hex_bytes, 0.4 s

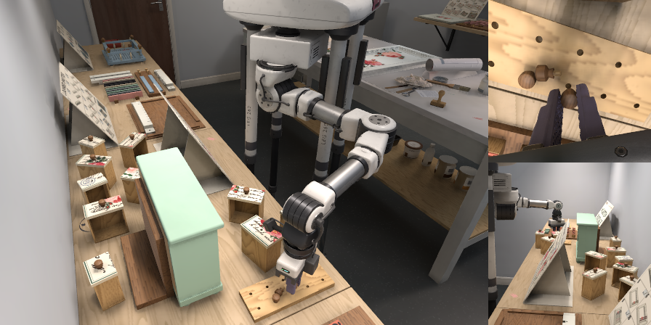R 116 671 496, 0 100 -1, 55 1 83, 16. Base. Camera 718, 0 55 83, 100 0 0

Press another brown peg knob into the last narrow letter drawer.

7F47F55D6800800800FEE800800800
